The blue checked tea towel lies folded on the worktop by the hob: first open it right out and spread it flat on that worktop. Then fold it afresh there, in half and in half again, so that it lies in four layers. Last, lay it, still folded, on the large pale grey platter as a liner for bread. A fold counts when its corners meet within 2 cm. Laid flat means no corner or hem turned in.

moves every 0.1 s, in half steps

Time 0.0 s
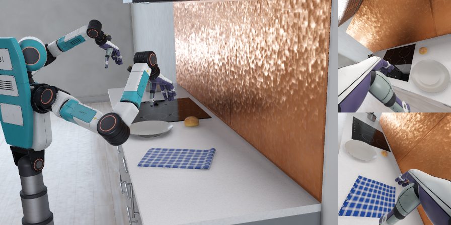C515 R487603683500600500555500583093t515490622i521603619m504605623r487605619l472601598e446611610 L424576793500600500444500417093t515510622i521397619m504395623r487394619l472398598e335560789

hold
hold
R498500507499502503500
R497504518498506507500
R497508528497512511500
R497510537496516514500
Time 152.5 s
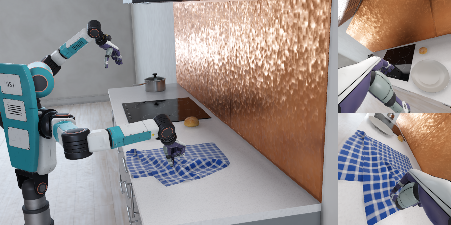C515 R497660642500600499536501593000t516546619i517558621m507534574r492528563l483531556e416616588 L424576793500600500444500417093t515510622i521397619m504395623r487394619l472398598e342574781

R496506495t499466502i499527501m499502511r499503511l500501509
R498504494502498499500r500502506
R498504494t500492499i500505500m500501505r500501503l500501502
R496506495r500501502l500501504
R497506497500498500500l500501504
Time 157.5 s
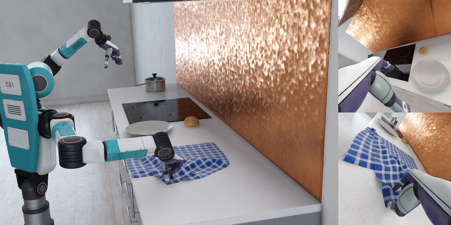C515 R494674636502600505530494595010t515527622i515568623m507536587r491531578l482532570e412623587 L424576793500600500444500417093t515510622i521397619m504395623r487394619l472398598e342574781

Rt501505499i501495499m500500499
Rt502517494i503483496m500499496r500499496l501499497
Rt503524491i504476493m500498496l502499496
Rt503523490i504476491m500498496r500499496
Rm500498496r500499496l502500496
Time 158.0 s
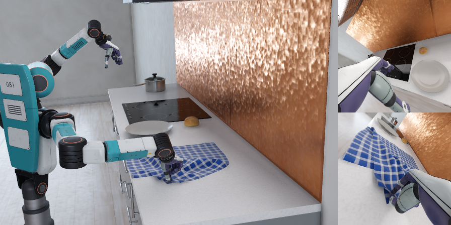C515 R494674636502600506530494595000t516541618i517553620m507535583r492530575l483531566e412623587 L424576793500600500444500417093t515510622i521397619m504395623r487394619l472398598e342574781

Rt503521491i504478490m500498496r500499496l501499496
Rt503522490i504477489m500499496r500499496l501499496
Rt503523489m500499496r500499496l501499496
Rt504525488i505474487m500499496r500499496
Rm500499496r500499496l500500498
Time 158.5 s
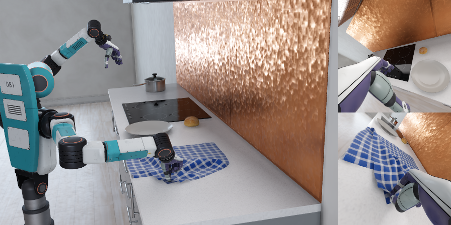C515 R494674636502600506530494595000t516543619i517554621m506533578r492528569l484530560e412623587 L424576793500600500444500417093t515510622i521397619m504395623r487394619l472398598e342574781

Rm500499496r500499496l500501498
Rt504525487i505473486m501499496r500500496
Rm501499496l500501499
Rm500499496r500500497
Rm500500496r500500497
Ri505472486m500500497r500501498
Rr500501498l501500500
Rt504525487
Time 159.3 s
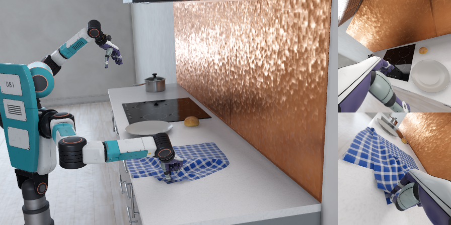C515 R494674636502600506530494595000t515544620i517555621m507533570r492529564l483531556e412623587 L424576793500600500444500417093t515510622i521397619m504395623r487394619l472398598e342574781

Rt504526486i505471485
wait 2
R501490502
R502478506
R503466510498500501500
R504458511494500502500
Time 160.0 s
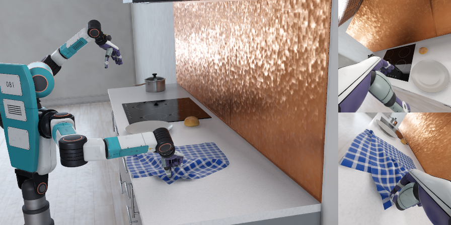C515 R495670637502600505530495595000t515544620i517555621m507533570r492529564l483531556e413622587 L424576793500600500444500417093t515510622i521397619m504395623r487394619l472398598e342574781

R507450515492500502500
R511446520492502502500
R517436534496504501500
R522428550500504500500
R526428561500504500500
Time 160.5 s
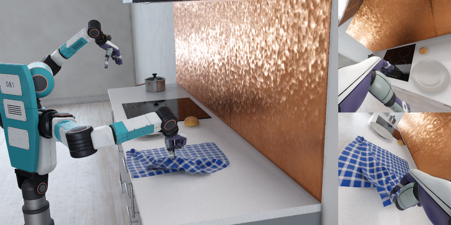C515 R499652647500600501532499595000t515544620i517555621m507533570r492529564l483531556e420615590 L424576793500600500444500417093t515510622i521397619m504395623r487394619l472398598e342574781

R530432566500506500500
R535442575500508500500
R537450581500506500500
R538458584500506500500
R540464586502508499500
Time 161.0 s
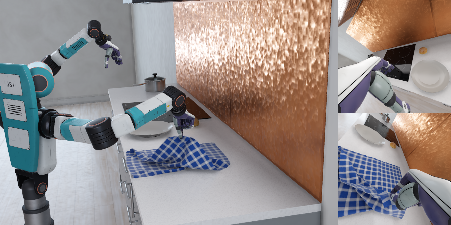C515 R509637669499600500538500593000t515544620i517555621m507533570r492529564l483531556e436611601 L424576793500600500444500417093t515510622i521397619m504395623r487394619l472398598e342574781

R542474590502508499500
R542482591499508498500
R543490593499508498500
R543494593499508498500
R542504591501508497500
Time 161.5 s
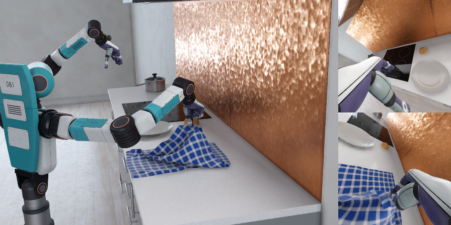C515 R520634691499600500544500590000t515544620i518555621m507533570r492529564l483531556e455617621 L424576793500600500444500417093t515510622i521397619m504395623r487394619l472398598e342574781

R542514591501508497500
R542520590499508498500
R540524590499508498500e535524588
R538534586499506498500e527516582
R537542581501506497500
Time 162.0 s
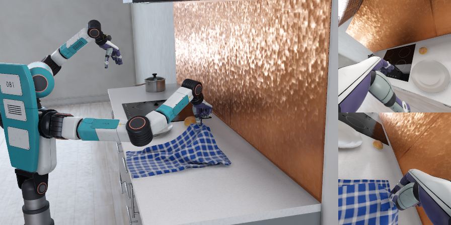C515 R533642718499600500550500586000t516544620i518555621m507533570r492529564l483531556e466625645 L424576793500600500444500417093t515510622i521397619m504395623r487394619l472398598e342574781

R532546567501506497500
R525544553499504498500
R519540538499504498500
R514538531
R514538529
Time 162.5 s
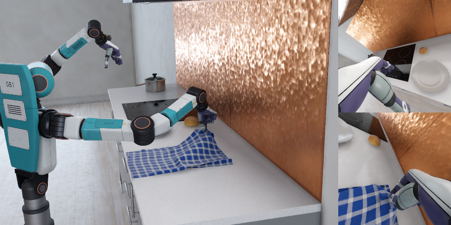C515 R539654731500600500553500584000t516544620i518555621m507533570r492529564l483531556e468629659 L424576793500600500444500417093t515510622i521397619m504395623r487394619l472398598e342574781

R513536527500502500500
R507522517
R501506504
R497498499501500497500
hold
